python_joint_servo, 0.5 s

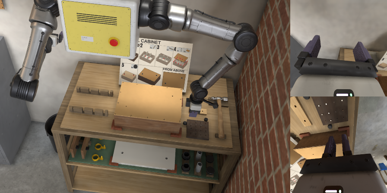R joints 18 84 -118 116 -18 -33 17, -10 -461 178, 0 0 -100, -100 -2 0, 20. L joints -54 7 19 141 36 -12 158, 249 342 392, 97 5 -22, 3 -100 -8, 94. Torso joints 610. Base. Camera -1106 -267 1416, 69 4 -73, 11 -99 5
right.servo_j([0.320, 1.464, -2.064, 2.025, -0.311, -0.582, 0.297])
right.gripper.move(0.020)
left.servo_j([-0.940, 0.118, 0.325, 2.455, 0.626, -0.211, 2.753])
left.gripper.move(0.094)
torso.move(0.610)
base.move(0.000, 0.000, 0.000)

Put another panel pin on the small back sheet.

right.servo_j([0.189, 1.245, -2.017, 1.746, -0.459, -0.553, 0.540])
right.gripper.move(0.018)
